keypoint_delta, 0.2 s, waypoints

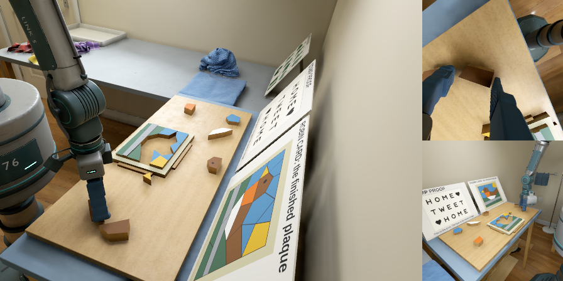R -230 509 457, 0 100 0, -41 0 91, 70. Camera 554, 5 58 81, 100 -9 0

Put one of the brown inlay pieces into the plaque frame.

R500506500
